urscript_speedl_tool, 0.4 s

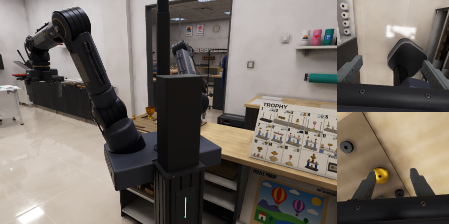R 222 411 1368, 1 100 1, 53 0 -85, 62. L -547 177 900, 0 100 0, 58 0 82, 110. Base. Camera 1361, 0 27 96, 100 0 0

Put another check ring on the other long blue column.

speedl(in_tool([-0.072, -0.076, 0.078, 0.00, -0.02, 0.00]), a=5) # right
rq_move(111) # right
speedl(in_tool([0.000, -0.001, 0.000, 0.00, 0.00, 0.00]), a=5) # left
rq_move(0) # left
set_base([0.000, 0.000, 0.000])
